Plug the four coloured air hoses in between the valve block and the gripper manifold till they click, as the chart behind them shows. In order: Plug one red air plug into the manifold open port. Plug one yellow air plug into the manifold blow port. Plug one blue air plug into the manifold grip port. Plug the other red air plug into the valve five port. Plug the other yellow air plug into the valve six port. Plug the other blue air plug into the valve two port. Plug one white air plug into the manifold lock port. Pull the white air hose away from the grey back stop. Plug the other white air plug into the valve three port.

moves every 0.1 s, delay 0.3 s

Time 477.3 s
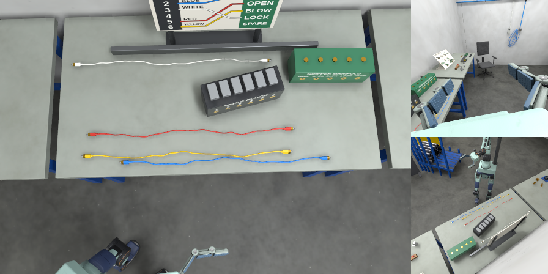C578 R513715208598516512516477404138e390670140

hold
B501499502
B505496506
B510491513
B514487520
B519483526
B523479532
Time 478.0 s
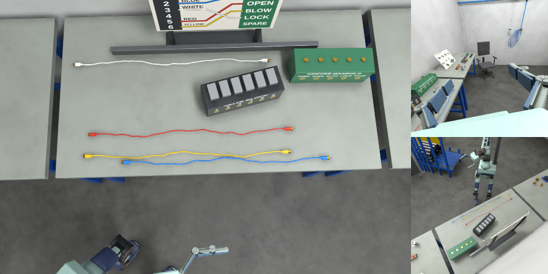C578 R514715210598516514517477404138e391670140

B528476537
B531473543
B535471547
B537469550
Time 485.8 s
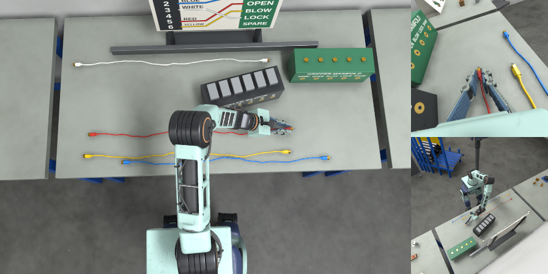C578 R575832328579561502503500400014e489712299

R502477503500495500500
R506472506500490500500
R511474509500485499500
R513479510499482499500
R513486509499482500500
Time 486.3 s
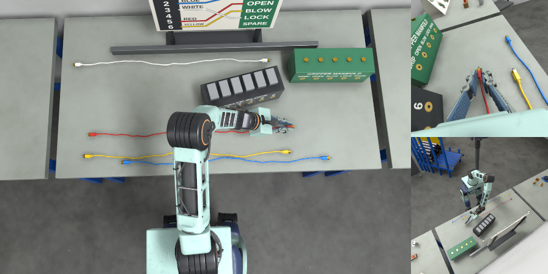C578 R576826329579561507509500400014e488708297

R513491509500482500500
R514492511501481500500
R513493512501481500500
R513494512500481500500
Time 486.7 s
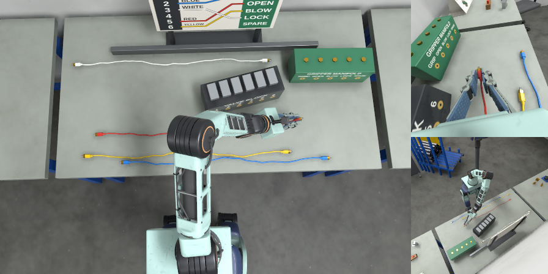C578 R581818333575561526534499406014e490700292

R511496510500484500500
R509497507501488500500
R506501504500490501500e543495478
R506500505500491501500e559493465
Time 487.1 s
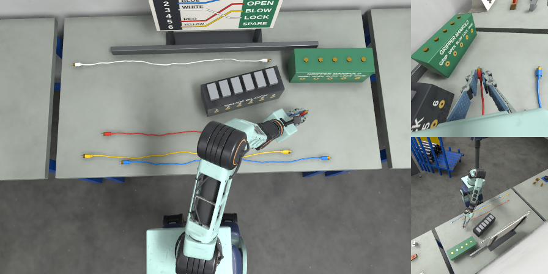C578 R587816338565561545557499418014e507694286

R508499505500491501500e567497456
R508496506501490500500e566503451
R507497506501490500500e563510449
R508497505501490500500e560517446
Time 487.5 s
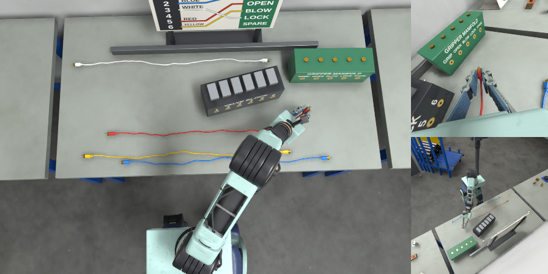C578 R589816340558562553568499427014e525692277

R510497507501488500500e561527438
R512496509501485501500e558536434
R515494510501483501500e549539438
R516494511502482500500e537538448
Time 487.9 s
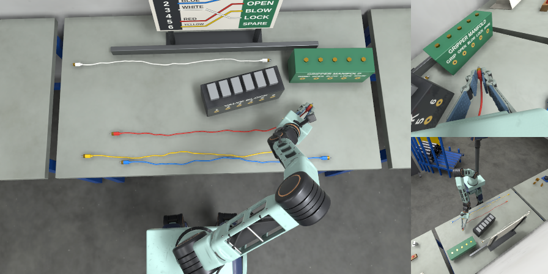C578 R592815343550562561578499437014e551696257

R515496511502481500500e525533463
R514498511501481500500e517527476
R514500511501480500500
R514502512501481500500
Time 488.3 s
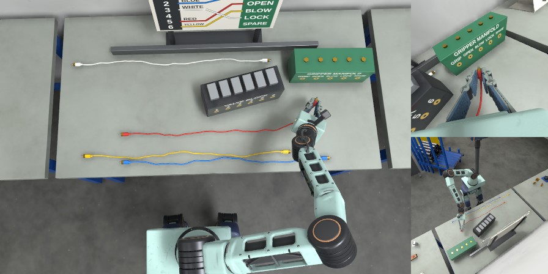C578 R598812347533561572591500458014e570709233

R513505512500482500500
R510510513500484500500
R507513513501488500500e504519517
R504514511501494499500
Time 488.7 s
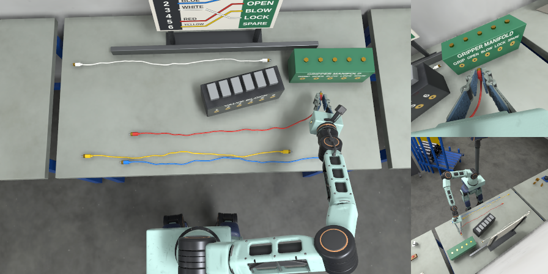C578 R604812352511561579599500486013e576719227

R502510508500497499500
R501505503
hold
hold
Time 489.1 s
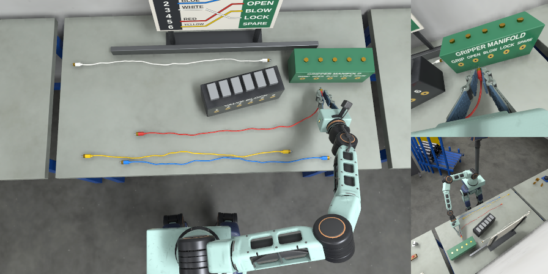C578 R607818357499560580600500501013e578727234

hold
R500500500
hold
hold
hold
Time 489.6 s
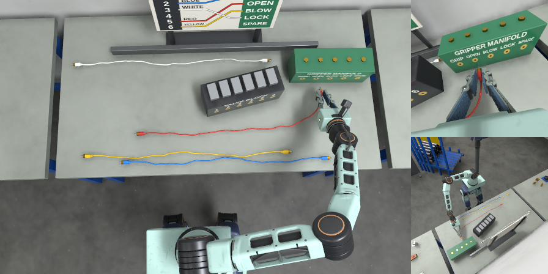C578 R607818358499561579600500501013e578728235

R498502506
R497504512e497500515
R496506517500499500500e495500521
R496505517e495501522
R497505513
R498503509499500500500
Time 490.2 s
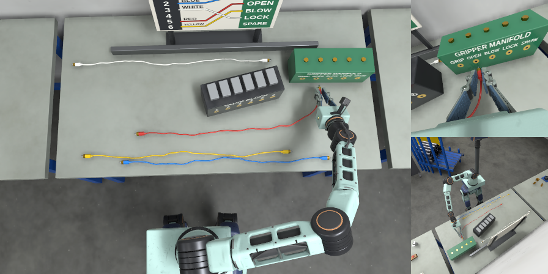C578 R606820361498561579600500502013e577728238

R499501508
R499499509
R499499509e496499511
R500499509e495498512
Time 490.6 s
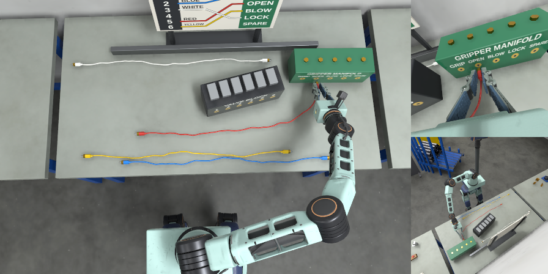C578 R605821366498561579600500503013e576729245

R500498511501500499500e496500512
R500498513
hold
hold
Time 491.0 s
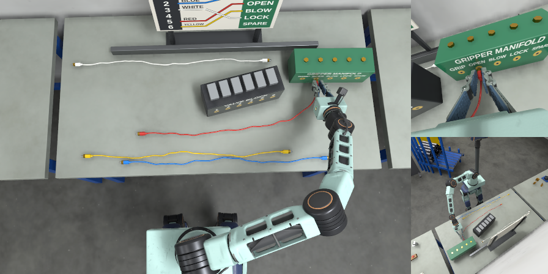C578 R605821369497562578600501503013e574728250

R499498508
hold
R499498508
R499499504
